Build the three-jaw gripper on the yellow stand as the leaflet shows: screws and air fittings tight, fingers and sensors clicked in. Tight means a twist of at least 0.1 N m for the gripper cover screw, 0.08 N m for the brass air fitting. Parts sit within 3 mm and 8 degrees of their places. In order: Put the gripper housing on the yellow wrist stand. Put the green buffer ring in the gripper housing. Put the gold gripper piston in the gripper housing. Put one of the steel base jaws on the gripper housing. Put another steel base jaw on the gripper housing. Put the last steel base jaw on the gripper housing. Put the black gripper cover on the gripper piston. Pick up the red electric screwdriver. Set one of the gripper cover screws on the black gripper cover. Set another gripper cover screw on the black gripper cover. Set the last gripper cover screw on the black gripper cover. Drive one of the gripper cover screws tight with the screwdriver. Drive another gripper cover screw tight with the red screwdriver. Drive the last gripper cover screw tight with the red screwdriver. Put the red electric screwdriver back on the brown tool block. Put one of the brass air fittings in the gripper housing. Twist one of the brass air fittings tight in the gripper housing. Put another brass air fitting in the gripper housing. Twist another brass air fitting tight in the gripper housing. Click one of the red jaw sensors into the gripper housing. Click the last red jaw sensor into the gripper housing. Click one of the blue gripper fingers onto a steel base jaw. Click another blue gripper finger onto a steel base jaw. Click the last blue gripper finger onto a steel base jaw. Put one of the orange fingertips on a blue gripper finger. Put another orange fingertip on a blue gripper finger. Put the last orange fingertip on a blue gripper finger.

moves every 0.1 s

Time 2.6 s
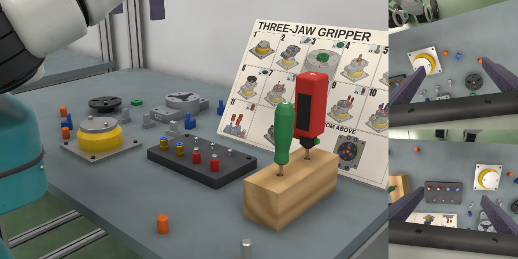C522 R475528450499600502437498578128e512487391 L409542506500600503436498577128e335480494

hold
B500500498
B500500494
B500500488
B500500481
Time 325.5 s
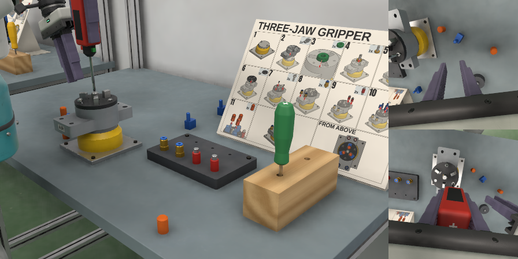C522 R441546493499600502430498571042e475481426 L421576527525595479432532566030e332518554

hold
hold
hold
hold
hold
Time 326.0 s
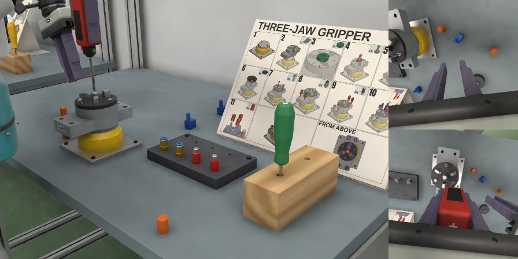C522 R441546493499600502430498571042e475482426 L421576527525595479432532566030e332518554

R500506499
hold
hold
hold
hold
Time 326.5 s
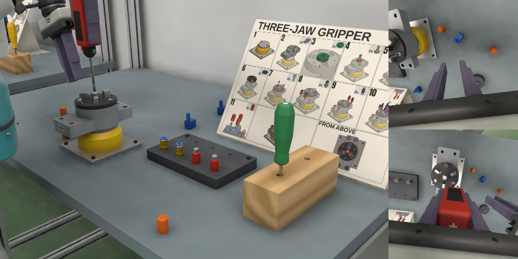C522 R441546493499600502430498571042e476482426 L421576527525595479432532566030e332518554

hold
R499506500
hold
hold
R500506499
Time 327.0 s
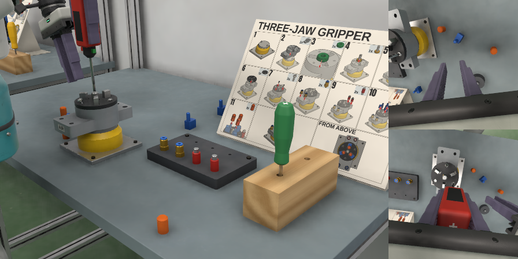C522 R441546493500600502430498571042e475482427 L421576527525595479432532566030e332518554

hold
hold
hold
hold
hold
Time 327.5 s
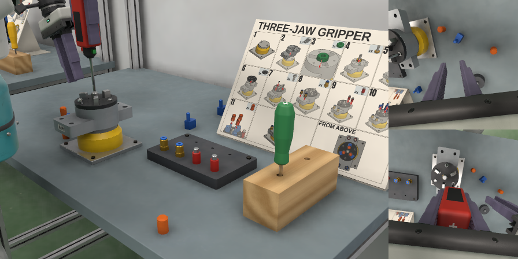C522 R441546493499600502430498571042e476482426 L421576527525595479432532566030e332518554

R500506500
hold
hold
R499506499
hold
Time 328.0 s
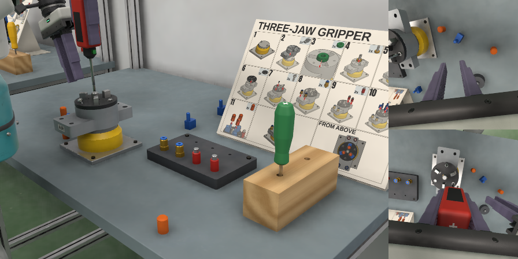C522 R441547493500600502430498571042e476482426 L421576527525595479432532566030e332518554

hold
hold
R500506500
hold
hold
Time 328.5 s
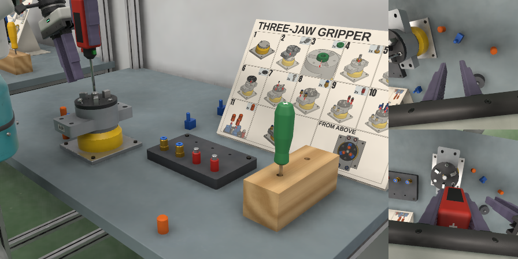C522 R441547493499600502429498571042e476482427 L421576527525595479432532566030e332518554

hold
hold
hold
R500506499
hold
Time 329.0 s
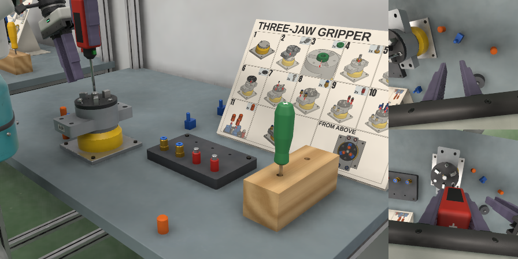C522 R441547493499600502429498570042e476482426 L421576527525595479432532566030e332518554

hold
R500505500
R499504500
R499501500
R500499500
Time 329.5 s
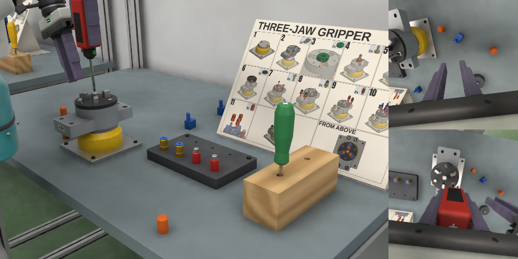C522 R441547493499600502429499570042e476482427 L421576527525595479432532566030e332518554

R500496500
R499494499
R499490499
R500488499
R499489496
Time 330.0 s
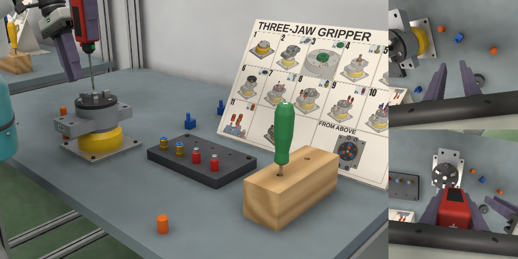C522 R441544493499600501430498571042e475481426 L421576527525595479432533566030e332518554

R498489491
R496492486
R494496482
R494499480
R495500480
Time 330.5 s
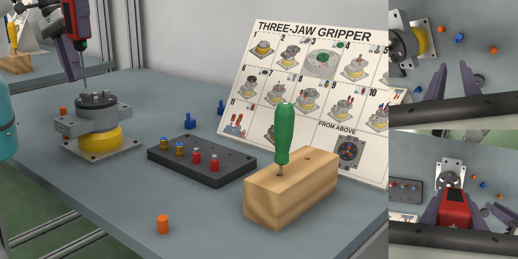C522 R438541484499600502430498571042e478479421 L421576527525595479432533566030e332518554

R496501481
R496502483
R496503488
R498505494e501498497
hold
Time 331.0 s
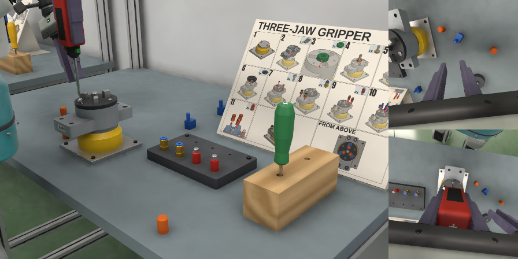C522 R437543478499600501430499571042e480478417 L421576527525595479432533566030e332518554

hold
R500499500
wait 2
R500500501
R499501501
hold
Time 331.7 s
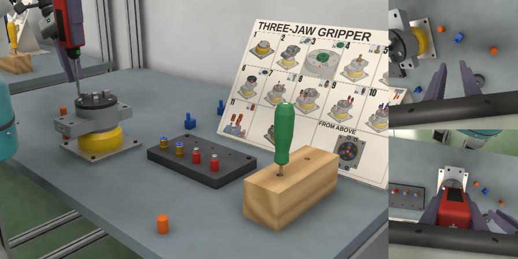C522 R436544478499600501430498571042e480478417 L421576527525595479432532566030e332518554

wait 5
R500500500
hold
R500500500
R500500500
R500501499
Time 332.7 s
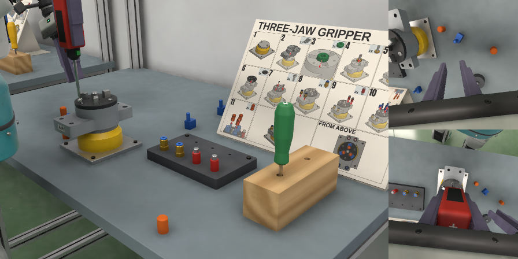C522 R436544478499600501430498571042e480478417 L421576527525595479432532566030e332518554

R499501499
R500500500
R500500501
R500500500
hold
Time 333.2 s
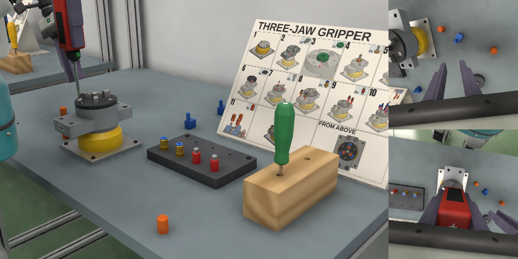C522 R436545478499600501430498571042e480478417 L422576527525595479432532566030e332518554

R500500500
R500500500
hold
hold
hold
R501500500
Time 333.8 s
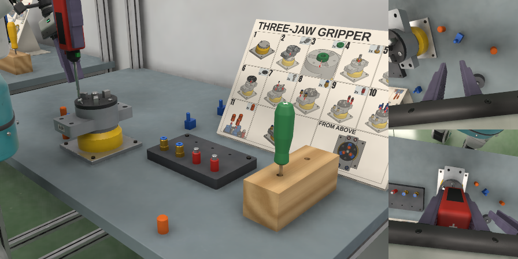C522 R436545478499600501430498571042e480478417 L421576527525595479432532566030e332518554

hold
R501501500
hold
R501500500
hold
R502500500
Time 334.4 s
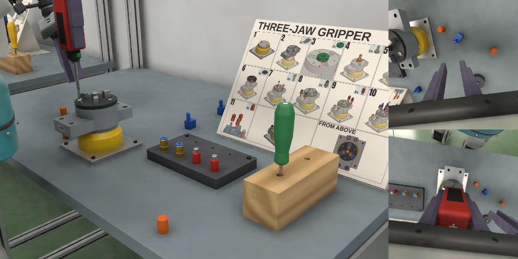C522 R437545478498600501430498571042e481479417 L421576527525595479432532566030e332518554

hold
hold
hold
R502500501
hold
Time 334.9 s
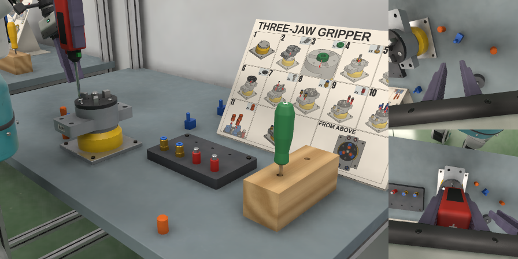C522 R437545478499600501430498571042e481479417 L421576527525595479432532566030e332518554

hold
hold
hold
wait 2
R500500500
hold
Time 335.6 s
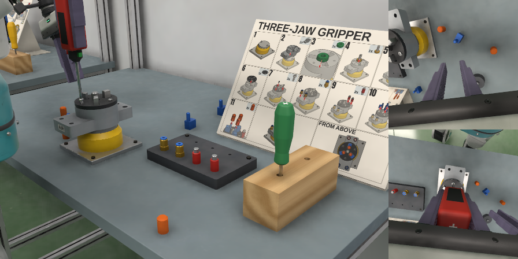C522 R437545478499600501430498571042e481479417 L421576527525595479432532566030e332518554

hold
R500501501
R501500501
hold
hold
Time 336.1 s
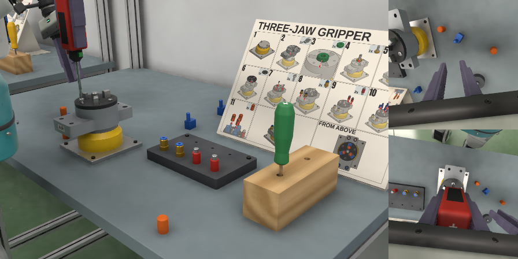C522 R437545478499600501430498571042e481479417 L421576527525595479432532566030e332518554

R500501500
hold
R500500500
hold
hold
